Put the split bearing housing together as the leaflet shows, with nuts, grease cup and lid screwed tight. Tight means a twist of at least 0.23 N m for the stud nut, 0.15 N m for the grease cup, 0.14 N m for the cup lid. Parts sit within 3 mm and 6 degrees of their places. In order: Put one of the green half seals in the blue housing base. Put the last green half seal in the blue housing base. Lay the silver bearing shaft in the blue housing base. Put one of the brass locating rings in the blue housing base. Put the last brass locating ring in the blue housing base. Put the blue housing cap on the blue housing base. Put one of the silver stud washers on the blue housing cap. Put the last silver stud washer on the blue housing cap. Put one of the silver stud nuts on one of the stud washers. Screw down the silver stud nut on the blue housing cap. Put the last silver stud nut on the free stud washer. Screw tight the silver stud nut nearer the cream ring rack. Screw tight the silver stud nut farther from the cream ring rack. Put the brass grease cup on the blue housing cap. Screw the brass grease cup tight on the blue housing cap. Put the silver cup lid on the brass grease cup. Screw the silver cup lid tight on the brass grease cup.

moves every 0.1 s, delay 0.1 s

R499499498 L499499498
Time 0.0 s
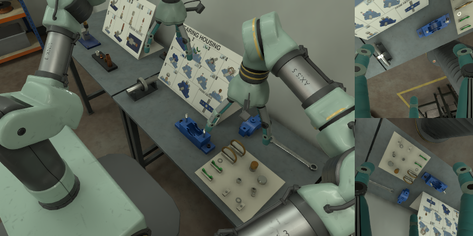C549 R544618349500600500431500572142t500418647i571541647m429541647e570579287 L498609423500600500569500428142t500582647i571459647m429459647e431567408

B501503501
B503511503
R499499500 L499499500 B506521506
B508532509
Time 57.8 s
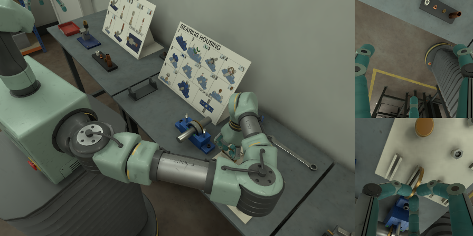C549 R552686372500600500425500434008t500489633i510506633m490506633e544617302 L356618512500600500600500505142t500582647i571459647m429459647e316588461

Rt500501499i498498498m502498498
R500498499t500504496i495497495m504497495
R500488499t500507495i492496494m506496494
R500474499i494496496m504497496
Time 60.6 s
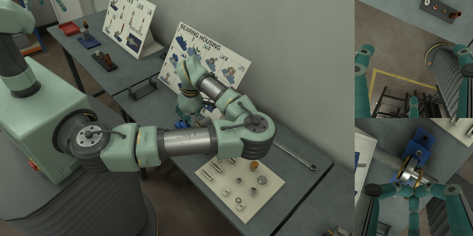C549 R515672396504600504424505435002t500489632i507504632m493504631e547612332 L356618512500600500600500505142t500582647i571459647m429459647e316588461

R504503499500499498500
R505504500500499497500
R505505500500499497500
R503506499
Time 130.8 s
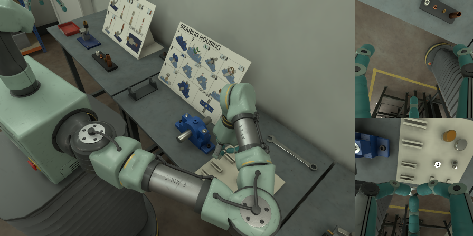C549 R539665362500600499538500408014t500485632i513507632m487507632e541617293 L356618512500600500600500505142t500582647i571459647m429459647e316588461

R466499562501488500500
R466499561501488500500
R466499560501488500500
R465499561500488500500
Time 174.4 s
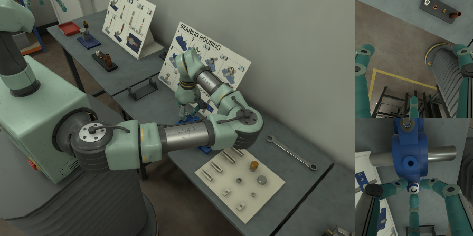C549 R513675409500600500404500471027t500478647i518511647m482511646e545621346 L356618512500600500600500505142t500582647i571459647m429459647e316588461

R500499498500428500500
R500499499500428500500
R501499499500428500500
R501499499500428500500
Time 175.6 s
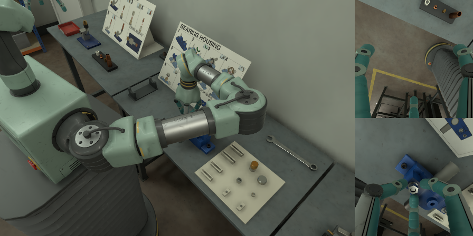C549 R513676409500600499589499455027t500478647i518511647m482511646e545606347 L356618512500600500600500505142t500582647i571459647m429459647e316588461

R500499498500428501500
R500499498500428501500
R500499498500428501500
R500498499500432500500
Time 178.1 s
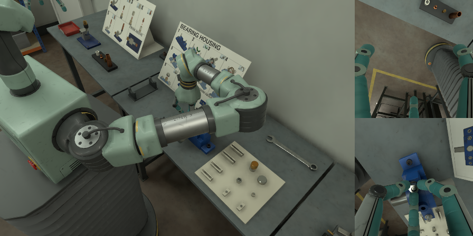C549 R513675408500600499592500461015t500484646i514507646m488507646e545607346 L356618512500600500600500505142t500582647i571459647m429459647e316588461

R500499498500574500500i493498497
R500499499500574500500m504497498
R501499499500574500500
R501499499500573500500
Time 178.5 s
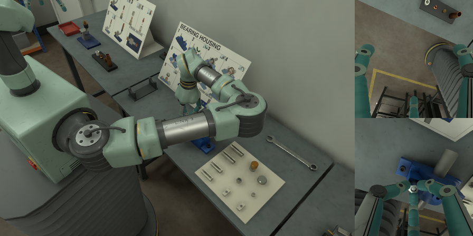C549 R512675409499600500535500406014t500485646i513507646m487506646e545611346 L356618512500600500600500505142t500582647i571459647m429459647e316588461

R501499498500573500500
R500499498500573499500
R500499498500574499500
R500499498500574500500i496497498m506498498
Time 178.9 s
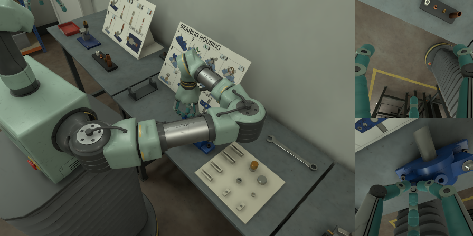C549 R513676409500600500457500410014t500485646i512508646m487506646e546616346 L355618512500600500600500505142t500582647i571459647m429459647e316588461

R500499498500574500500
R501499498500574500500
R500499499500574500500i497497498m505498498
R500500499500574500500m504498498
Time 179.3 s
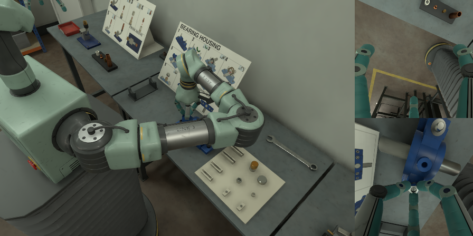C549 R513676409500600500405500469014t500485646i512508646m487507646e545622346 L356618512500600500600500505142t500582647i571459647m429459647e316588461

R500500499500573500500t500503498i497498498
R500499499500573500500m503497499
R500499498500573500500m503497498
R500499498500574500500t500504498i495497497m505496497
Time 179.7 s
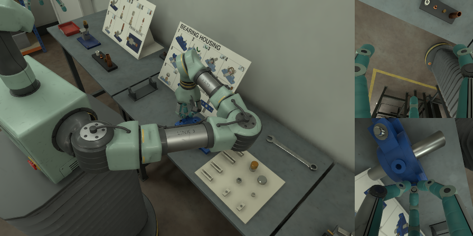C549 R513676409500600500412500547014t500485646i513508646m487508646e545627347 L356618512500600500600500505142t500582647i571459647m429459647e316588461

R500499498500574500500i494496497
R500499498500562500500
R500499498500540500500
hold
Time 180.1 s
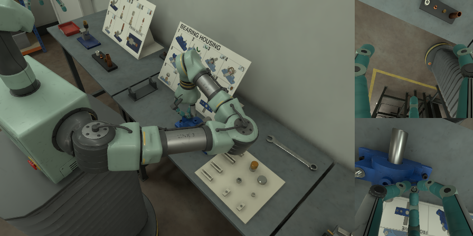C549 R513676409500600500468500595014t500486645i513508646m487508646e544633348 L356619512500600500600500505142t500582647i571459647m429459647e316588461

Rt500503499i496498499m503497499
hold
hold
Rt500502499i497498498m502498498
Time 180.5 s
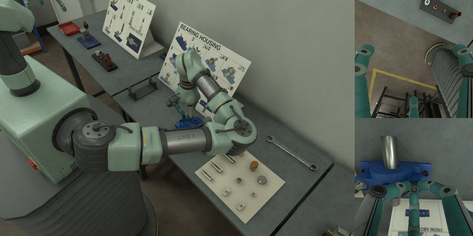C549 R513676409500600500478500598014t500486646i513508646m487508646e544633348 L356618512500600500600500505142t500582647i571459647m429459647e316588461

Rt500501499i499499499m501499499
R500499498500499500500t500499500i501500500m499500500
R500499498500497500500t500498500i502501500m498501500
R500499498500493500500t500496500i503502500m497502500
R500498498500485500500t500496500i504502500m497502500
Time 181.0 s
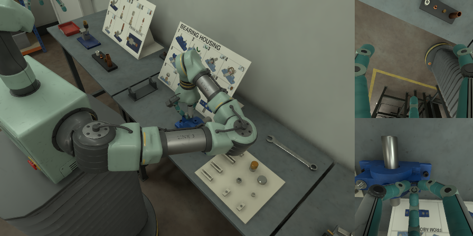C549 R513676409500600500475500597019t500483646i515509646m485509646e544633348 L356618512500600500600500505142t500582647i571459647m429459647e316588461

R500498498500467500500m497502500
R500498499500449500500t500498500
R501499499500435500500m498501500
R501499499500429500500t500498501
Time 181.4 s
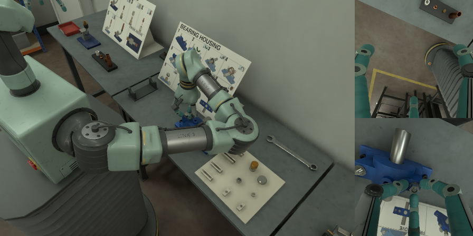C549 R513676408500600500442500582025t500480646i518510646m482511646e544630347 L356618512500600500600500505142t500582647i571459647m429459647e316588461

R501499498500427500500
R500499498500426500500i501500500
R500499498500426500500
R499499499500426501500
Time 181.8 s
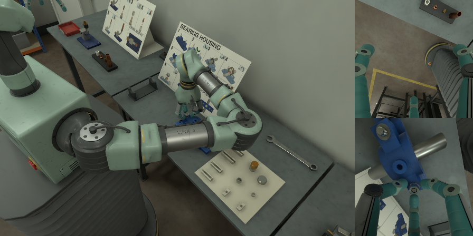C549 R513676408501600500400501505027t500478647i519510646m481511646e545623346 L356618512500600500600500505142t500582647i571459647m429459647e316588461

R499498499500426501500
R499498499500426501500
R500498498501426500500
R500499498501426500500
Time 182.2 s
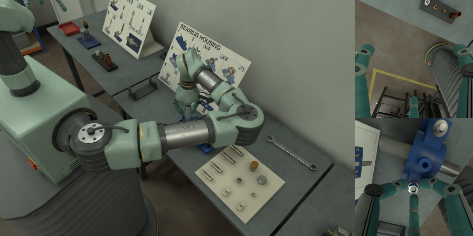C549 R512675409500600500428500431027t500478647i519510646m481511646e545617346 L356618512500600500600500505142t500582647i571459647m429459647e316588461

R501499498500426500500
R500499499500426500500
R500499499500426500500
R500499499500425500500
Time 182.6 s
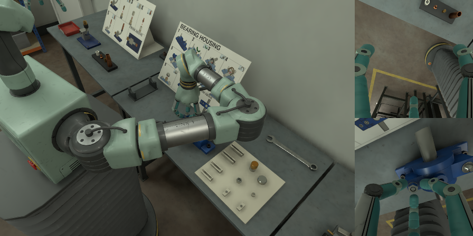C549 R512676409500600500500500400027t500478647i519510646m481511646e545612346 L356618512500600500600500505142t500582647i571459647m429459647e316588461

R500499499500425500500
R500498499500425500500
R500499499500426501500
R500498499500426501500
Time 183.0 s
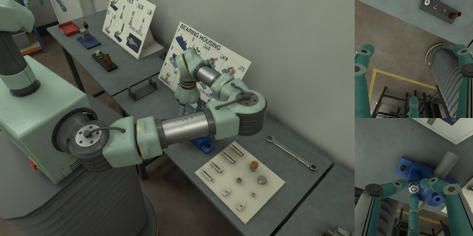C549 R512675409500600499573500432027t500478647i519510646m481511646e545607347 L356618512500600500600500505142t500582647i571459647m429459647e316588461

R500499498500426501500
R500498498500426500500
R500499498501426500500
R500499498501426500500
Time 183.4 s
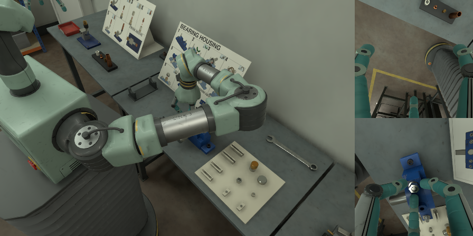C549 R512675409500600499600500507027t500478647i519510646m481511646e544603347 L356618512500600500600500505142t500582647i571459647m429459647e316588461

R500499498500426500500
R500499499500429500500
R500498499500448500500
R500499499500470500500
